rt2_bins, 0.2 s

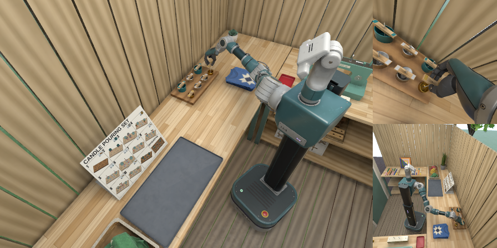R -144 -778 126, 0 0 -100, 34 -94 0, 15, tips 15 32 124, 24 62 125, 6 62 126, -10 41 61, -22 40 55. Base. Camera 771 217 1187, -34 -51 -79, -78 62 -6

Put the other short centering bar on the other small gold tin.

0 121 123 124 129 128 127 255 128 128 128 128 128 128 128 128 128 128 128 128 128 128 128 128 128 128
